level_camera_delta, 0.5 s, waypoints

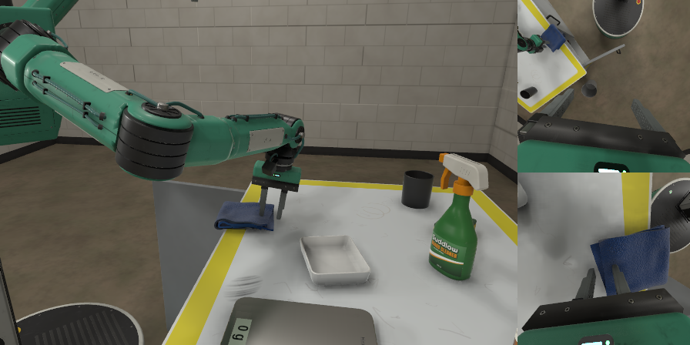R 29 393 850, -14 99 2, -98 -14 13, 32. L -163 -137 1224, 0 100 0, -58 0 82, 110. Camera 763, 0 32 95, 100 0 0

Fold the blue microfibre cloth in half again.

R500513500500500500500 L500500500500500500500
